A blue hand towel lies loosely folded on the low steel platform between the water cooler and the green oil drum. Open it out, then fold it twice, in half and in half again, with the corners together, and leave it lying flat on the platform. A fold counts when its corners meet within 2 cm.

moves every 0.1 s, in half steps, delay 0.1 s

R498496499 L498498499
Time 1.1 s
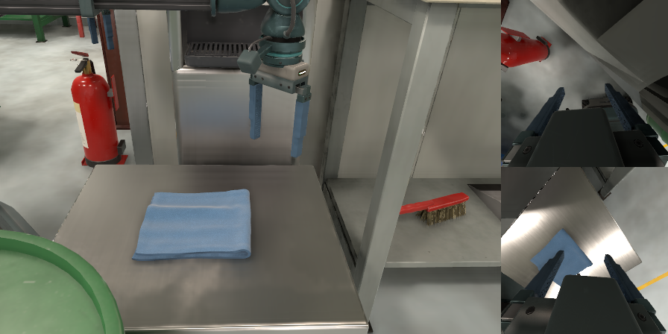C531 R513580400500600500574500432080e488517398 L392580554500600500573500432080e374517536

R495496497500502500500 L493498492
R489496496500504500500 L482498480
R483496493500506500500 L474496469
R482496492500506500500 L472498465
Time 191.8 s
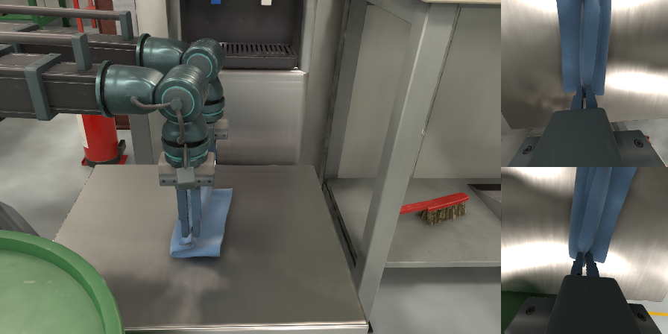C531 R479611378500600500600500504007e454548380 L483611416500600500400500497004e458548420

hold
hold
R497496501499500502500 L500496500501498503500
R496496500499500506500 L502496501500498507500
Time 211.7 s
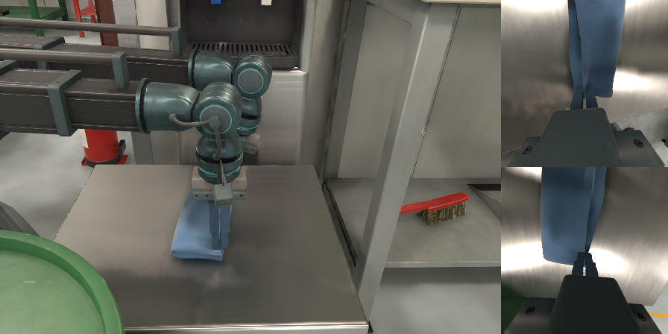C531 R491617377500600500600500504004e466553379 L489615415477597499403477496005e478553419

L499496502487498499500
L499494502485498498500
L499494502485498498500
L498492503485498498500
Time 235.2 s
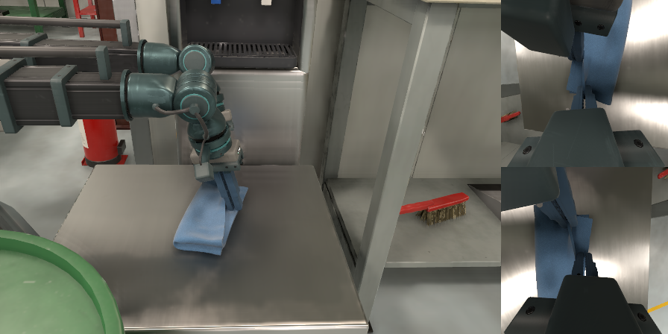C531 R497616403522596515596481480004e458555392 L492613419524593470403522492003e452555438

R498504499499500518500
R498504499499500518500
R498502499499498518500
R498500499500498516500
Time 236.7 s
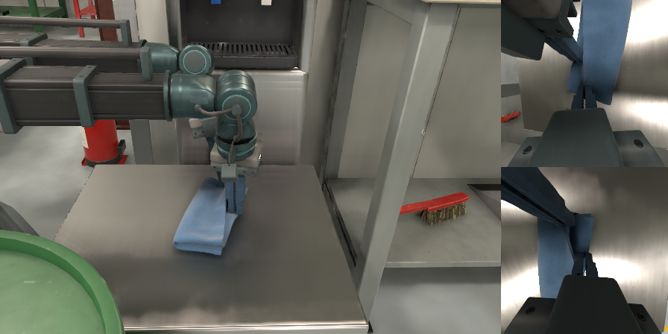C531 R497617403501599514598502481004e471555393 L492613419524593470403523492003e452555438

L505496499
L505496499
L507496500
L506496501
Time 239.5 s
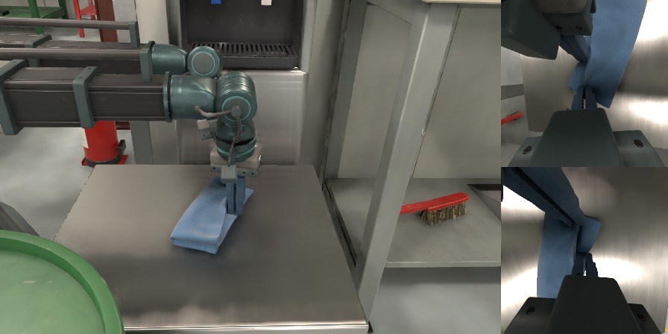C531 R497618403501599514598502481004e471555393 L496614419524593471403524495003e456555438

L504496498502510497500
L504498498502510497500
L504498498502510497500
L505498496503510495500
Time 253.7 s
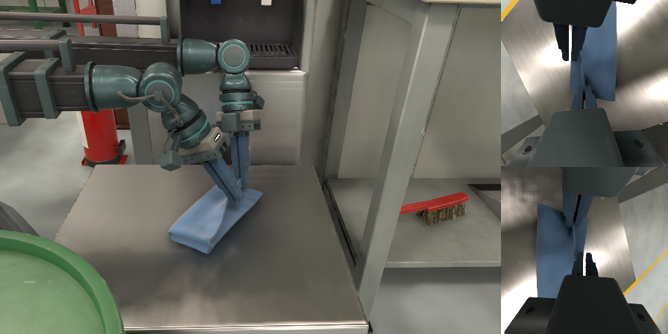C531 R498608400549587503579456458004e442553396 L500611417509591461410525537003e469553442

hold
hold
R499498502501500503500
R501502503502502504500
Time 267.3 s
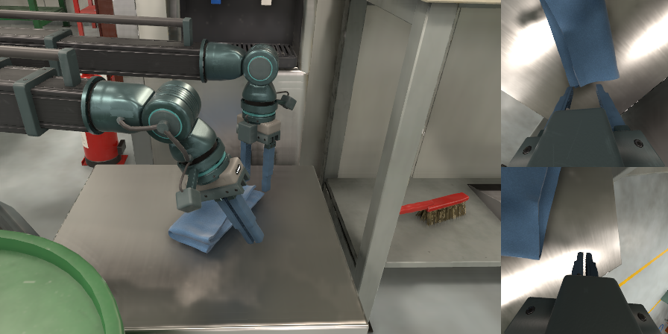C531 R506607371547588502584455470004e451551373 L506614421499600493427504568045e482551427

hold
hold
L496496500
L493496500
hold
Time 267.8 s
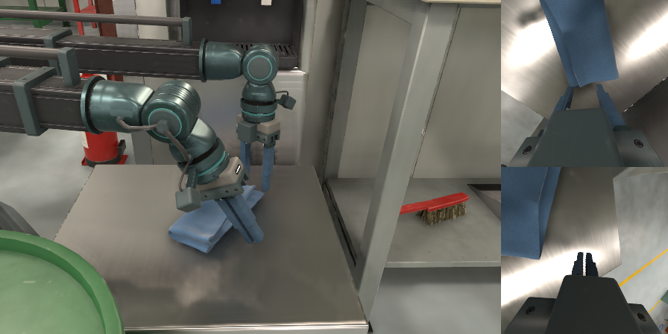C531 R506607371547588502584455470004e451551373 L506614421499600493427504568045e481551427

L496496500
hold
hold
L498496499
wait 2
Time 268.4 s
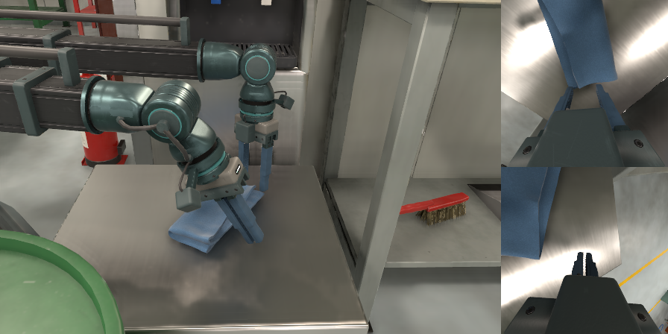C531 R506607371547588502584455470004e451551373 L505614421499600493427504568045e481551427

R498506499e500510500 L499504502e501510498
R498518499e500522500 L499518502e501522498
R500528500e500532500 L500528500e501532498
R499524502e502528501 L498524499e501528498
L498510499
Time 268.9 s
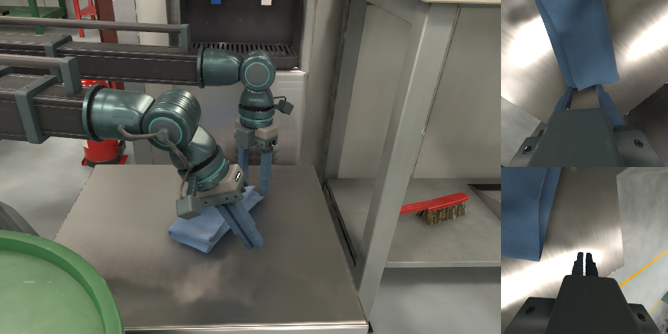C531 R506611371547588502584455470004e451556373 L505618421499600493427504568045e481556427

hold
hold
R500500500
hold
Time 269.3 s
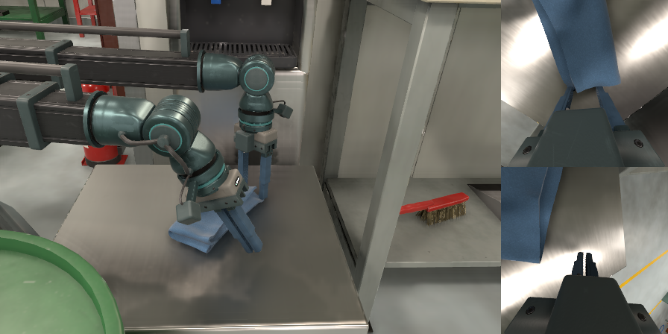C531 R506612371547588502584455470004e451556373 L505619421500600493427505568045e481556427

R500500500 L498500499502500501504
hold
L498500499502500501508
hold
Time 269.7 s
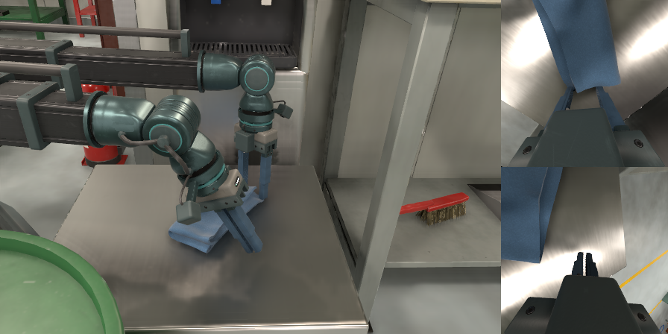C531 R506612371547588502584455470004e451556373 L505619421500600493426505568045e481556427

hold
hold
hold
L500500500
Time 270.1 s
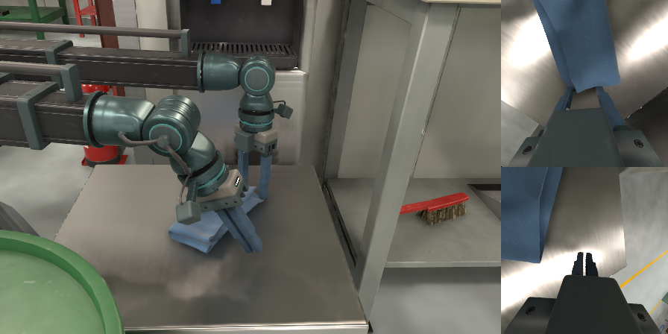C531 R506612371547588502584455470004e451556373 L505619421499600493426504568052e481556427

L500500500503500499505
hold
hold
hold
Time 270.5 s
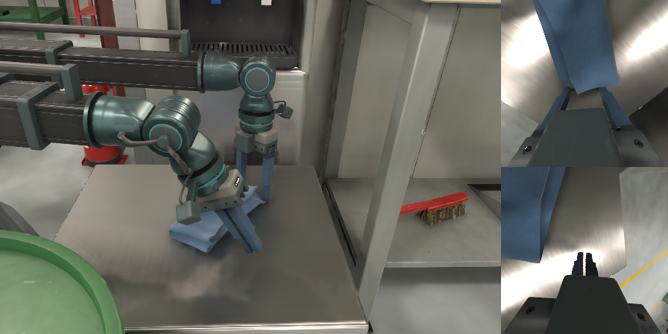C531 R506612371547588502584455470004e451556373 L505619421499600494426504568056e481556427

L500500500500500500506
hold
hold
hold
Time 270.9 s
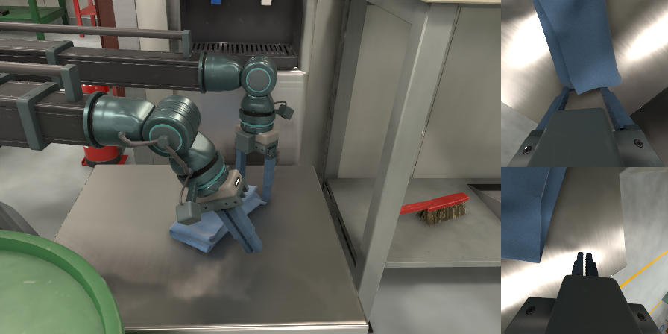C531 R506612371547588502584455470004e451557373 L505619420498600494426503568061e482557427

R500498500 L499498502
R500486500e500488500 L499486502499500497500e492488502
R500470500e500472500 L499470502e493472500
R499454502e500458500 L497454501e495458501
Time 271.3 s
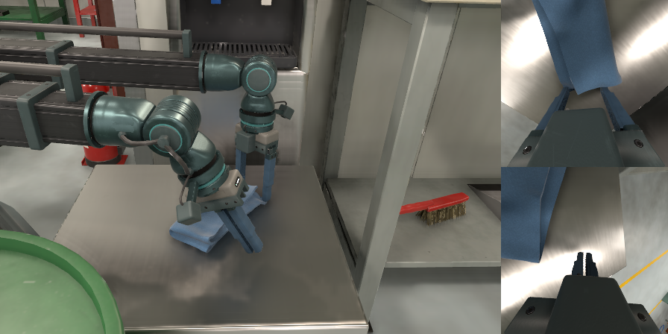C531 R506611371547588502584456470004e451554373 L505618421499600493426503568062e481554427

R497450501e500454500 L497448501e497454501
R498458499e500462500 L500458500e500462500
R498474499e501478498 L500474500e501478498
hold
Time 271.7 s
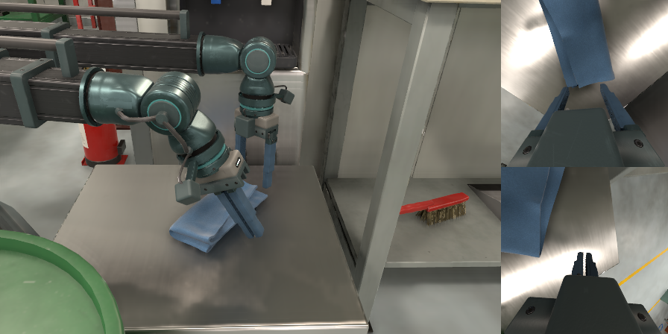C531 R506602371547588502584455470004e451546373 L505609421499600493426504568062e481546427

hold
L498496499496498500468
L498494496494498499500
L495494497491496499500
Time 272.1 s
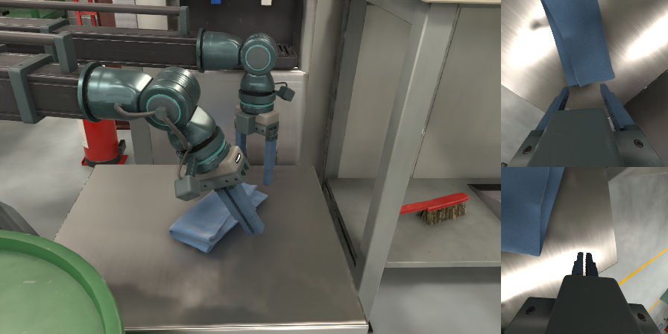C531 R506602371547588502584455470004e451546373 L505609420500600491426506567056e480546428

L494494494489494498500
L496492495489492498500
L495492493487492499500
L497490494487492499500
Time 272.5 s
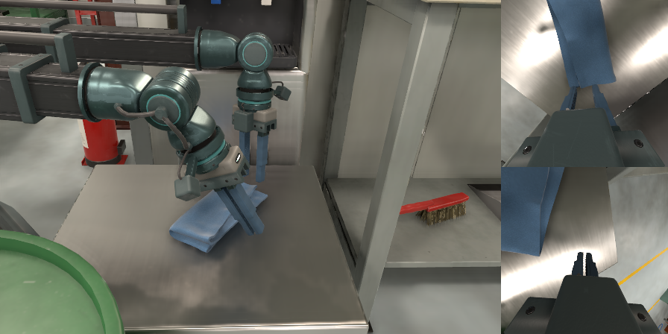C531 R506602371547588502584455470004e451546373 L505609419501599485423510563030e479546431

L496490495485492498500
L494488494485492498500
L494488494485492498500
L495488493487492499500
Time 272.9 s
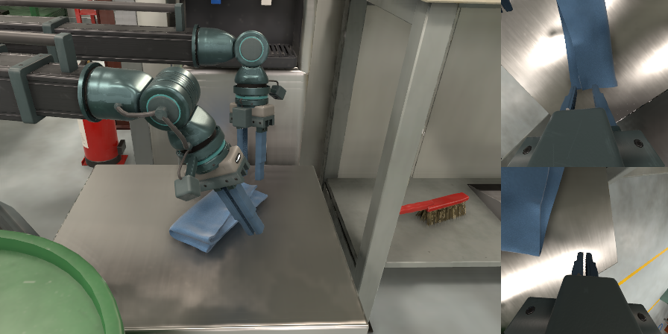C531 R506602371547588502584455470004e451546373 L504607418503597474420518557030e476546436

L494488494487492499500
L494488494488494497500
L496488495489494498500
L496488495489494498500
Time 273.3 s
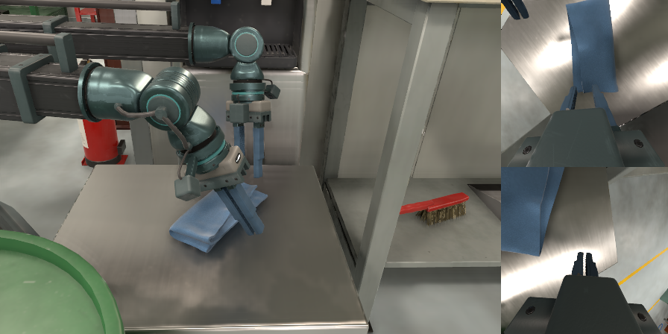C531 R506602371547588502584455470004e451546373 L503605417505594465417524550030e474546439

L496490495491496499500
L498492496
hold
hold
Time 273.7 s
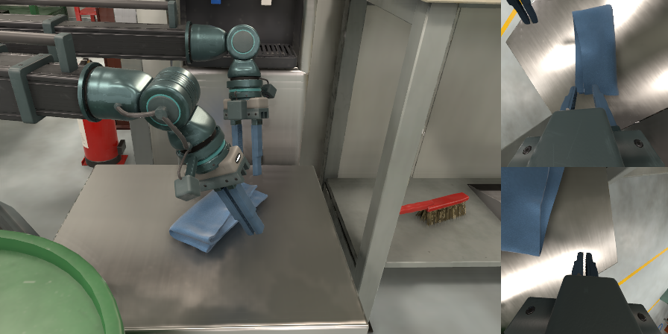C531 R506602371547588502584455470004e451546373 L503604416506592461416526548030e474546441

hold
hold
L497498501503500499500
L499500502504498500500
L500502500507498500500
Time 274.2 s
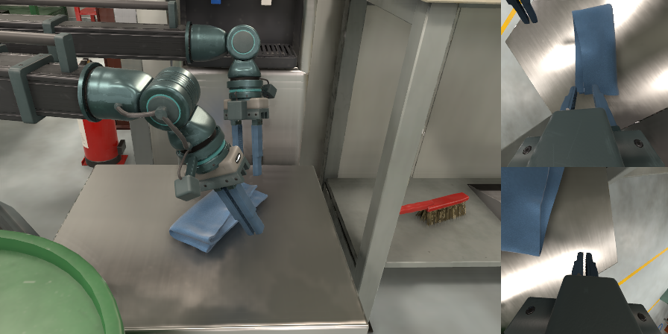C531 R506602371547588502584455470004e451546373 L503605416506593464416524548030e473546440

L502502501507500500500
L502502501509500501500
L501504503509500501500
L502504501512500500500
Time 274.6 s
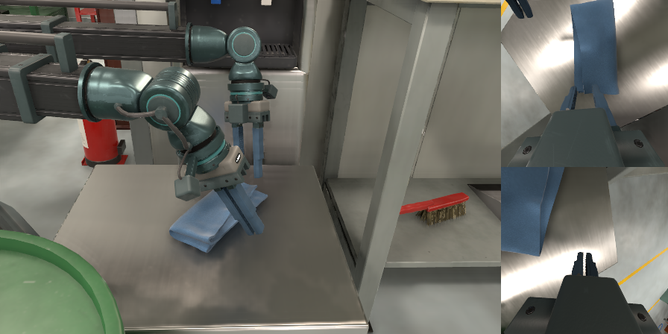C531 R506602371547588502584455470004e451546373 L503606416506595470416521549030e474546437

L502504501512500500500
L503502499512500500500
L500502500512500500500
L500502500512500500500
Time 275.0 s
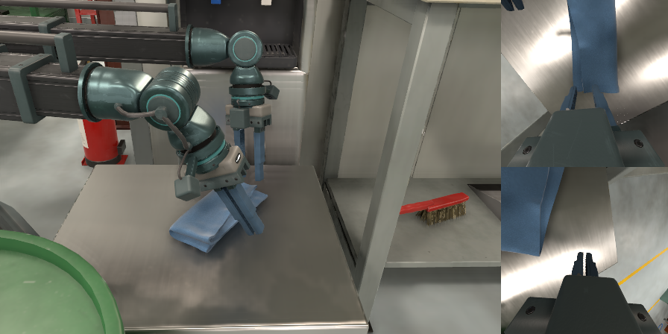C531 R506602371547588502584455470004e451546373 L504608416506597477416517551030e475546432

L502500501509500501500
L502500501509500501500
L501500503509500501500
L499498502507500500500
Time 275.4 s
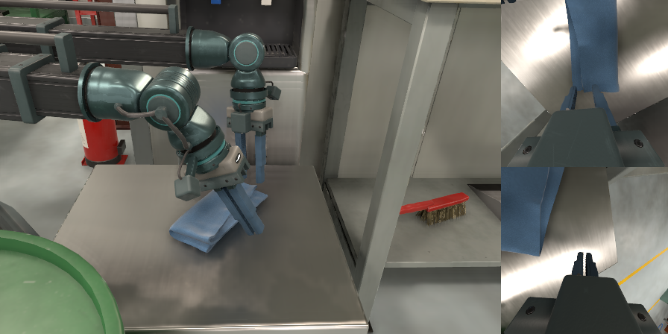C531 R506602371547588502584455470004e451546373 L504609417506598484416513552030e476546429

L500498500505498499500
L500498500504500500500
L500496500502500501500
hold
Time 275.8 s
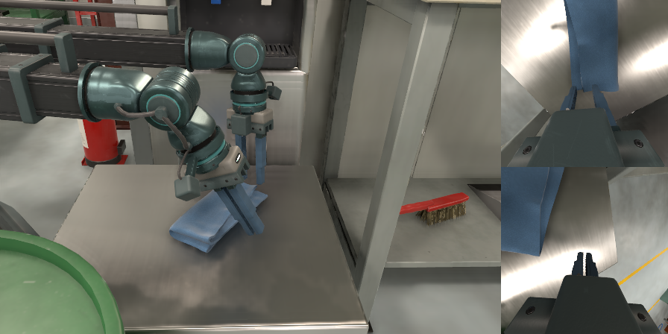C531 R506602371547588502584455470004e451546373 L504609417505599486415512552030e476546427

hold
L498496499
hold
R500506500e502510501 L498506499e498510499
R500522500e502526501 L500522500e500526500
R499532502e500536500 L500532500e500536500
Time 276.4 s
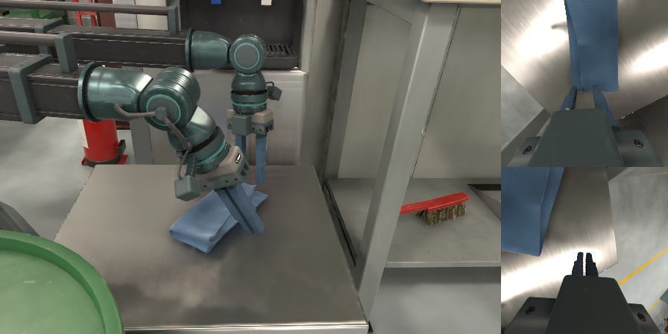C531 R506604371547588502584455470004e451549373 L504610417505599486415512552030e476549427

R497530501e500534500 L499530502e500534500
R498516499e500520500 L497516501e498520499
hold
hold
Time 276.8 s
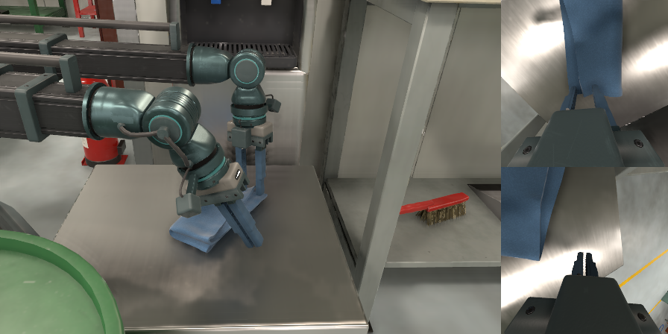C531 R506609371547588502584455470004e451553373 L504616417505599486415512552030e476553428

hold
hold
L500496500500500500497
hold
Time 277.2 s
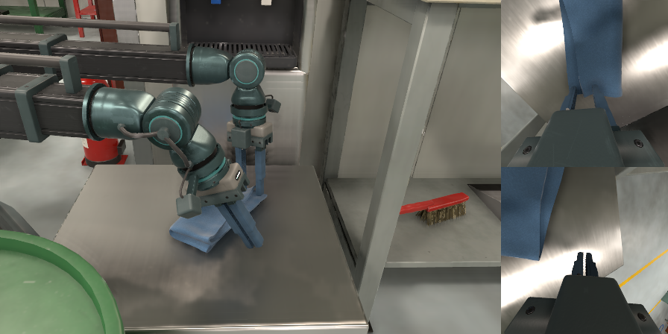C531 R506609371547588502584455470004e451553373 L504616417505599486415512552030e476553427

hold
hold
L498496499501500498497
hold
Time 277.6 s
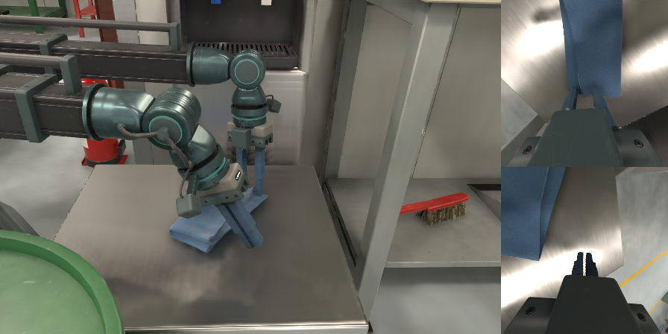C531 R506609371547588502584455470004e451553373 L504616417505599487415512552024e476553427

hold
hold
L500496500498500499497
hold
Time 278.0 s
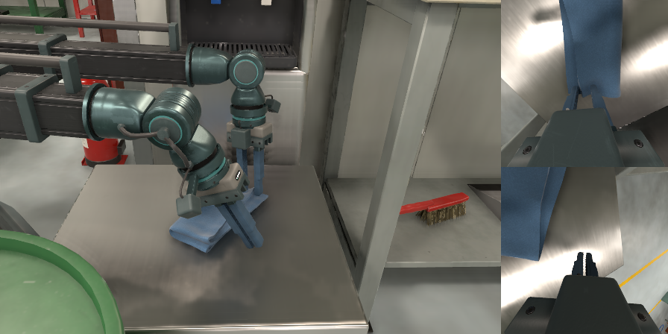C531 R506609371547588502584455470004e451553373 L504616417506599487415512552021e476553427

hold
L499496502500500500500
L499496502500500500497
hold
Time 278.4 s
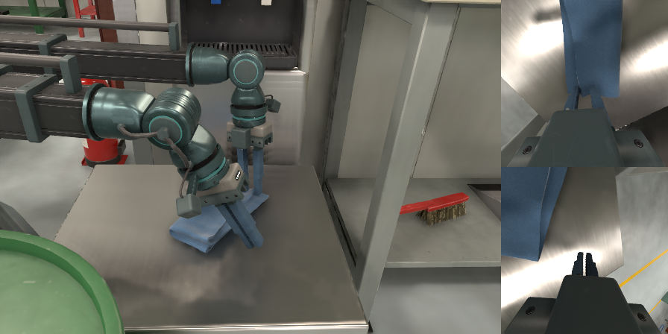C531 R506609371547588502584455470004e451553373 L504616417506599486415512552018e476553428

L498496499
hold
L498496499500500500497
hold
L500496500500500500497
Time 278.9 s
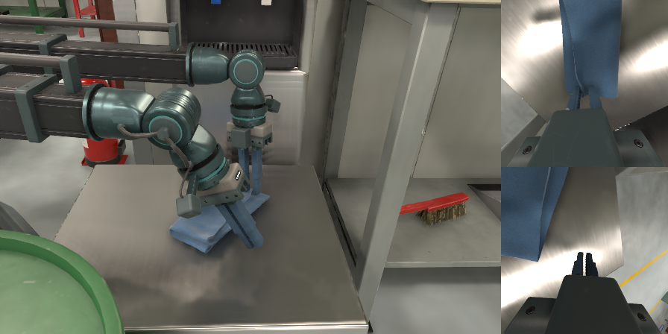C531 R506609371547588502584455470004e451553373 L504616417505599486415512552015e476553428

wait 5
L498496499500500500497
hold
hold
L500496500
